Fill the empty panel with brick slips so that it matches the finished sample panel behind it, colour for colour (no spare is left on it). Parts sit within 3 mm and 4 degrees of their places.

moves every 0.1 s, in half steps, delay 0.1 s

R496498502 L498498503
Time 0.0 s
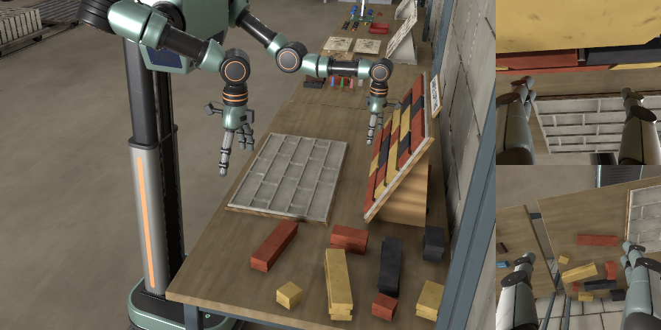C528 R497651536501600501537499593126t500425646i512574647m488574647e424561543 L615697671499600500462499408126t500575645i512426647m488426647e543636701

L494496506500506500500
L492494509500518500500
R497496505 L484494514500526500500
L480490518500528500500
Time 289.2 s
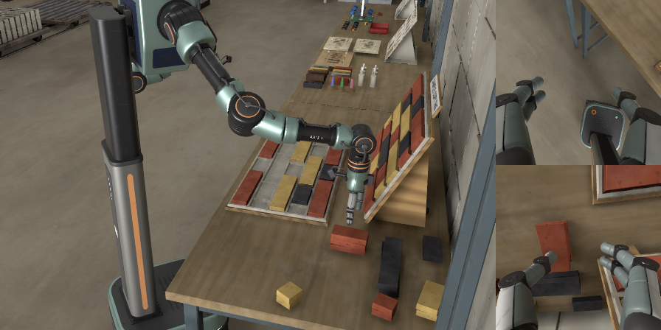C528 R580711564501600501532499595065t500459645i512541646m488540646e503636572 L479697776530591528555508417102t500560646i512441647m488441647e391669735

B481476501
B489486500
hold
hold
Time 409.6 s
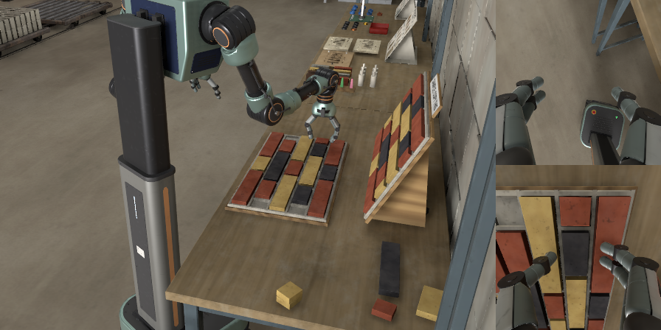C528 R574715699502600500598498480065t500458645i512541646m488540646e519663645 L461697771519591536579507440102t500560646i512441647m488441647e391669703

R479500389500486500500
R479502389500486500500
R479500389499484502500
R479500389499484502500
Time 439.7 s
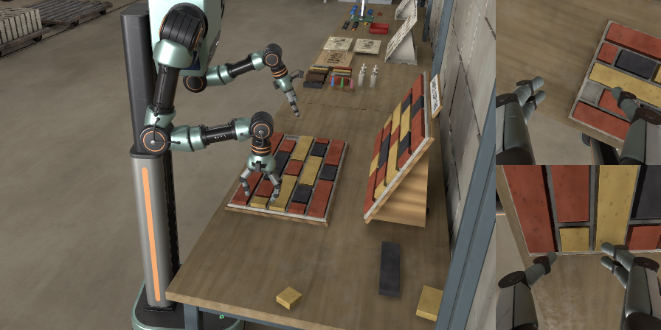C528 R514717601501600499597499475066t500459645i512541647m488542647e436668601 L550697732540591509507507400102t500560646i512441647m488441647e454669740

R514500393500474500500
R516498397500472500500i500499500
R518496398501470498500
R519494399501468498500
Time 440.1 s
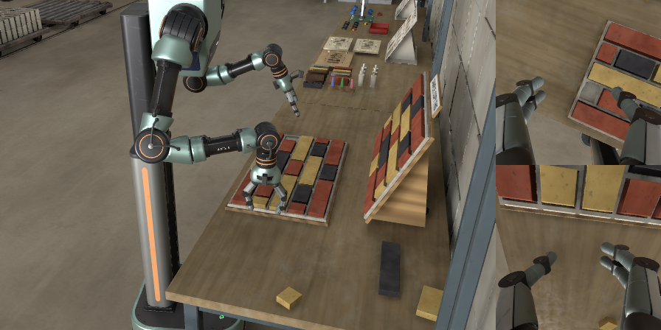C528 R518716577501600499600499493065t500459645i512541646m488541646e440659569 L550697732540591509507507400102t500560646i512441647m488441647e454669740

R516492397500468500500
R515494394500466500500
R513496395500466500500
R513496395500466500500
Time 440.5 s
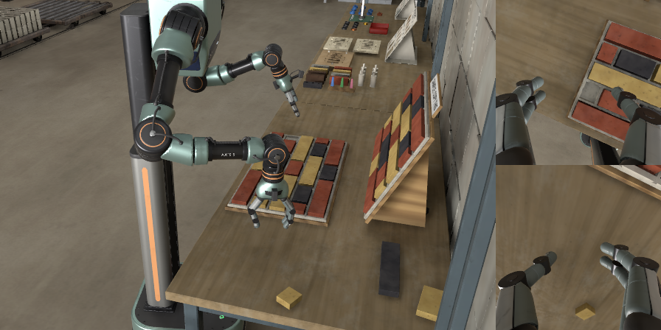C528 R521715558501600500599499513065t500459645i512541646m488541646e444644549 L550697732540591509507507400102t500560646i512441647m488441647e454669740

R514496396498466499500
R517500396498466499500
R517500396498466499500
R517502396500468500500
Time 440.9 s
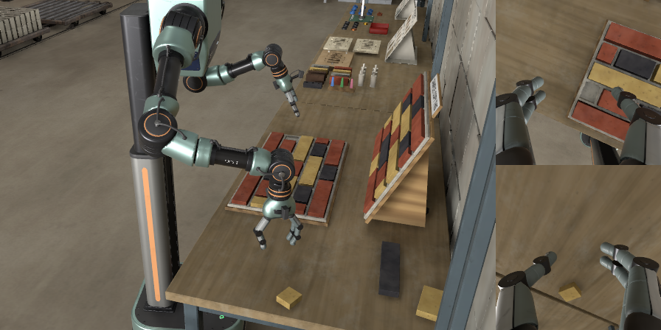C528 R525715533501600500592499540065t500459645i512541646m488541646e449637542 L550697732540591509507507400102t500560646i512441647m488441647e454669740

R514500396500468500500
R514500401498470499500
R511498413497472498500
R511498429498474499500
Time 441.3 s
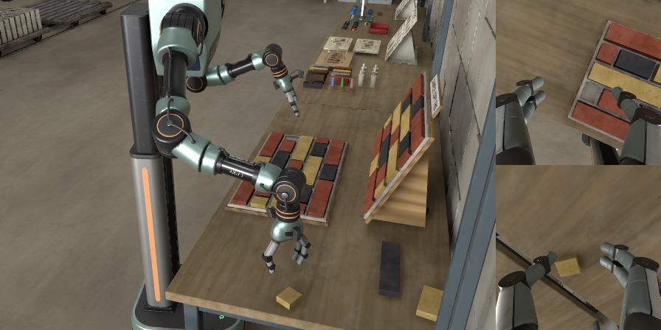C528 R529716511501600502580498560065t500459645i512541646m488541646e459638542 L550697732540591509507507400102t500560646i512441647m488441647e454669740

R508506453497484501500
R505516473497492501500
R502514489
hold
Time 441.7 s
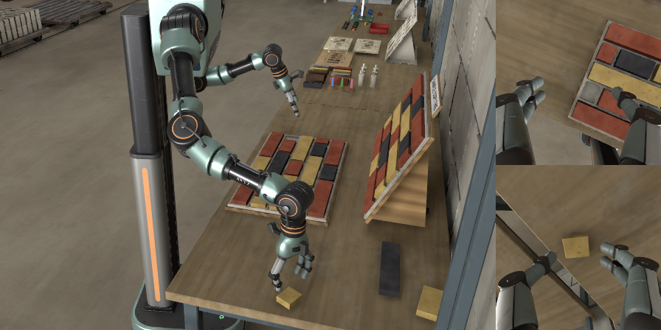C528 R531717499501600501572498569065t500459645i512541646m488541646e469639544 L550697732540591509507507400102t500560646i512441647m488441647e454669740

hold
hold
hold
hold
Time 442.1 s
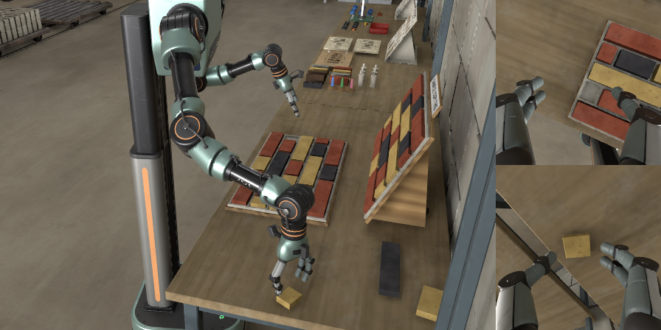C528 R531719499501600501572499570065t500459645i512541646m488541646e470639544 L550697732540591510507507401102t500560646i512441647m488441647e454669740

hold
R499496506
hold
hold
hold
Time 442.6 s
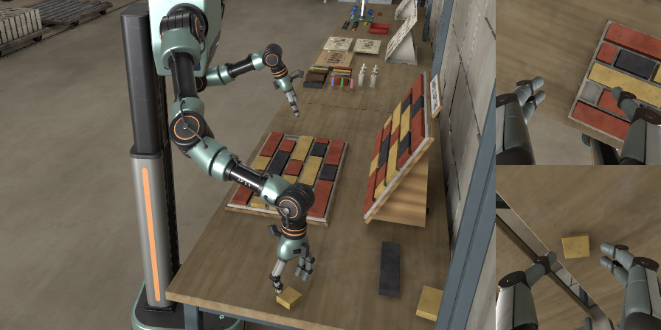C528 R531718499501600501572499570065t500459645i512541646m488541646e469639544 L550697732540591509507507400102t500560646i512441647m488441647e454669740

R497506498500498500500
R495516497500494500500
R495526497500492500500
R495530497500492500500
R497530498
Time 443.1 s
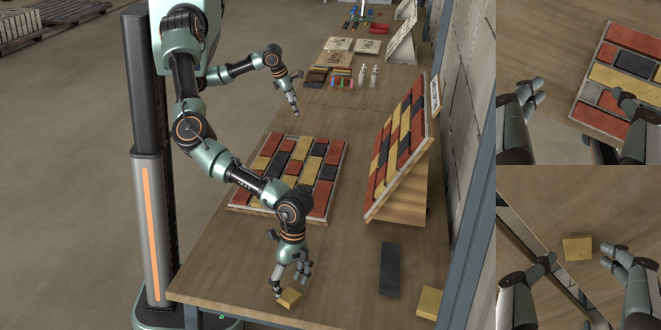C528 R530721498501600501570499571065t500459645i512541646m488541646e472640545 L550697732540591509507507400102t500560646i512441647m488441647e454669740

R499526502
R499518502498500499500
R499512502
hold
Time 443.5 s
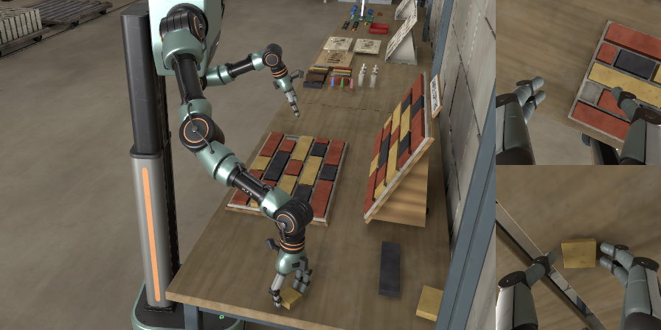C528 R530728498501600501568499573065t500459645i512541646m488541646e476642548 L550697732540591509507507400102t500560646i512441647m488441647e454669740

hold
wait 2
Rt500504500i500496500m500496500
Rt500512500i500488500m500488500
Ri500488500m500488500
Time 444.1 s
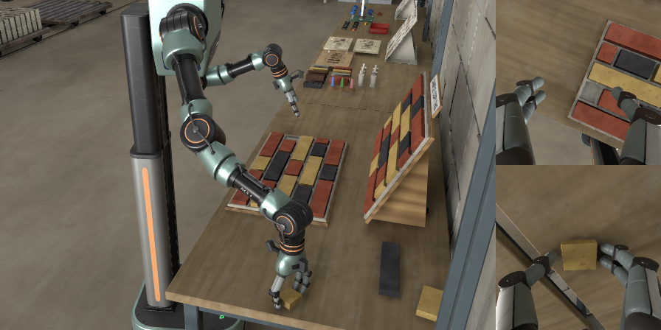C528 R530729498501600501568499573064t500459645i512540646m488541646e476642548 L550697732540591510507507401102t500560646i512441647m488441647e454669740

Rt500507500i500493500m500493500
Rt500507499i500495499m500495499
Rt500517495i500487497m500488497
Rt500528490i500479494m500479494
Rt500528490i500478494m500479494
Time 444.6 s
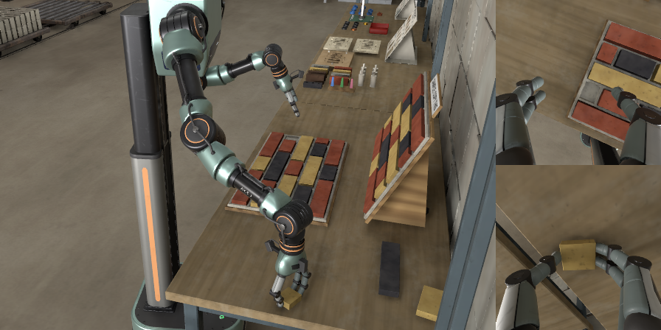C528 R530729498501600501568499573046t500469645i512531646m488531646e476642548 L550697732540591510507507400102t500560646i512441647m488441647e454669740

Rt500529490i500476494m500477494
Rt500528490i500476493
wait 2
R498486503
R498476503
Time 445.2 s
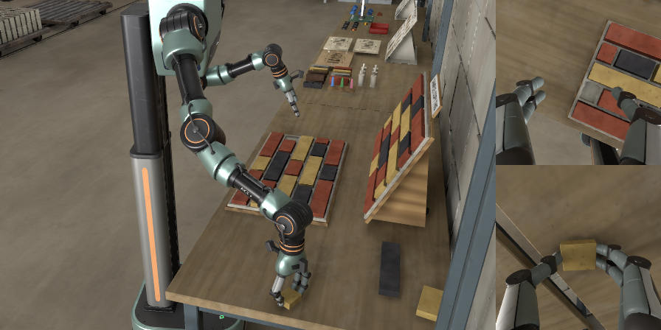C528 R530729498501600501568499573044t500470645i512531646m488531646e476642548 L550697732540591509507507400102t500560646i512441647m488441647e454669740

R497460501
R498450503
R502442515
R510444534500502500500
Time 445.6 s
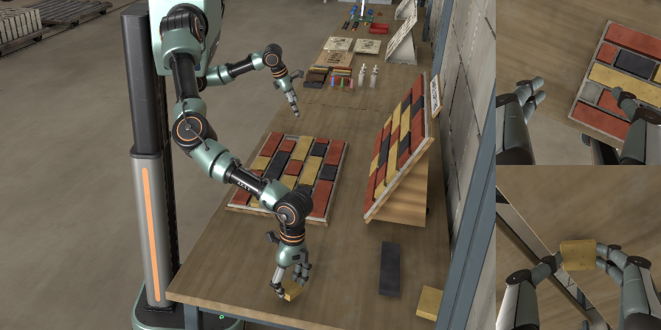C528 R530721498501600500568499573044t500470645i512531646m488531646e471640545 L550697732540591509507507400102t500560646i512441647m488441647e454669740

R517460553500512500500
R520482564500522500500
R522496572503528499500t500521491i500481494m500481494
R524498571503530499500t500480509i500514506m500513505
